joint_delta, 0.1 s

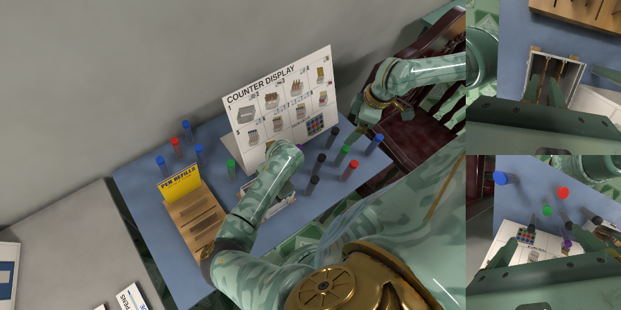R joints 41 61 -67 128 82 -94 57, 329 -243 204, 11 8 -99, -56 83 0, 110. L joints 33 14 -70 92 70 -119 17, 329 59 81, 1 13 -99, 100 -1 1, 22. Torso joints 455. Base. Camera 103 323 893, 43 -27 -86, -56 -83 -2

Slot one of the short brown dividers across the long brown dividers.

R500500500500500499500500 L502574529580547480495500 B500500500
